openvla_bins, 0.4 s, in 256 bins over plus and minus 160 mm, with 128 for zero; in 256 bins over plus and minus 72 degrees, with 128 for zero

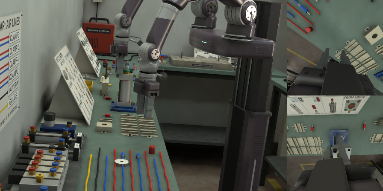R -111 -113 2046, -9 97 22, -22 -24 95, 26. L 2 63 1653, -9 97 23, -57 -24 78, 39. Base. Camera 543, 9 -97 -22

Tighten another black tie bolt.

133 129 123 137 41 108 48 128 128 128 128 128 128 105 128 128 128
